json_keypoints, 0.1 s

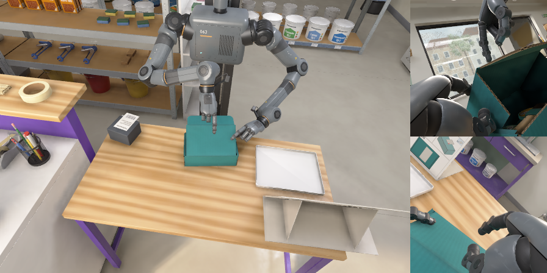R 513 21 998, -13 -1 -99, 98 18 -13, 2, tips 35 57 108, 29 110 121, 6 41 65, -13 38 60. L 506 159 884, 42 -57 -70, -68 31 -66, 4, tips 35 -56 109, 30 -112 120, 6 -41 64, -13 -37 59. Base. Camera 1311 75 1752, -68 -6 -73, -13 99 3
{"right": {"points": [527.9, 22.5, 1117.1, 502.0, 19.3, 999.5, 523.5, 23.2, 996.7], "thumb": [35.4, 56.6, 108.1], "index": [29.5, 109.8, 120.8], "middle": [5.6, 40.6, 64.5], "ring": [-13.0, 37.5, 59.6]}, "left": {"points": [455.5, 227.0, 968.5, 498.2, 162.6, 875.9, 514.7, 155.0, 892.0], "thumb": [35.3, -55.6, 108.9], "index": [29.8, -112.2, 119.6], "middle": [5.6, -40.6, 64.5], "ring": [-13.0, -37.4, 59.2]}, "base": [0.0, 0.0, 0.000]}

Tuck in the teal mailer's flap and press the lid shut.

{"right": {"points": [526.6, 32.8, 1116.8, 499.4, 27.5, 999.5, 520.7, 31.1, 996.4], "thumb": [35.4, 56.7, 108.1], "index": [29.3, 109.9, 121.2], "middle": [5.6, 40.6, 64.4], "ring": [-12.8, 37.6, 59.5]}, "left": {"points": [455.8, 226.1, 968.2, 498.7, 161.8, 875.7, 514.4, 154.5, 890.9], "thumb": [35.5, -55.7, 109.0], "index": [29.4, -109.5, 121.1], "middle": [5.6, -40.9, 65.1], "ring": [-12.8, -37.5, 59.1]}}
